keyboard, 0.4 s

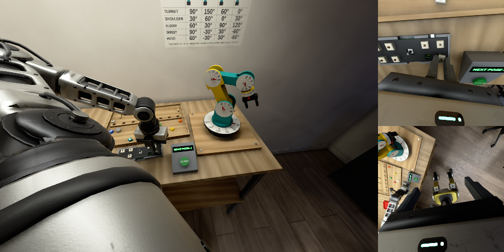R 284 -54 144, 0 100 0, 71 0 -71, 110. L -137 438 320, 0 100 0, 100 0 -9, 14. Base. Head 45 43. Camera 482, 0 68 73, 100 0 0

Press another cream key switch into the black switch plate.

L> d1 s1 q13 x6
